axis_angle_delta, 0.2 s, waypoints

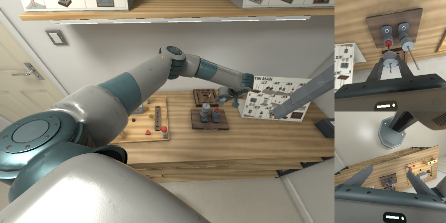R 410 -109 1360, -4 19 -98, -26 95 20, 128. L 784 112 985, 38 26 -89, -56 83 0, 48. Base. Head 36 51. Camera 119 43 1583, 50 37 -78, 59 -81 0

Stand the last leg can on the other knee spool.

right position: 0.0 0.0 0.0; rotation: -0.99 -0.09 0.12 0.1
left position: 0.0 0.2 -4.9; rotation: 0.51 -0.86 0.04 0.2; gripper: 3.8
base: 0.0 0.0 0.0
